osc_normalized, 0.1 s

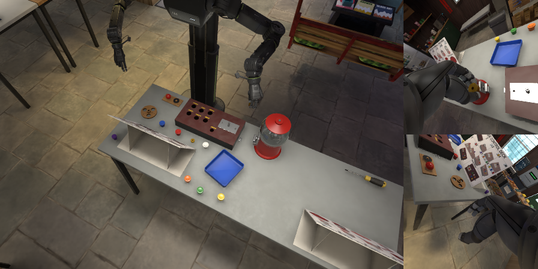R 396 -297 953, 0 0 -100, 76 65 0, 50, tips 13 8 104, 20 71 106, 5 71 105, -8 34 56, -18 33 50. L 394 548 1065, 1 1 -100, -77 -64 -2, 18, tips 13 -22 105, 20 -52 105, 6 -53 105, -9 -36 47, -18 -35 43. Base. Camera 1252 720 2090, -47 -25 -84, -48 88 0

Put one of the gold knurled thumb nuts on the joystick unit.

[0.000, 0.000, 0.000, 0.000, 0.000, 0.000, -0.25, 0.000, 0.000, 0.000, 0.000, 0.000, 0.000, 0.000, 0.000, 0.000, 0.000, 0.000, 0.000, 0.000, 0.000, 0.000, 0.039, -0.038, -0.134, 0.002, -0.004, 0.056, 0.93, 0.000, 0.000, 0.000, 0.000, 0.000, 0.000, 0.000, 0.000, 0.000, 0.000, 0.000, 0.000, 0.000, 0.000, 0.000, 0.000, 0.000, 0.000]
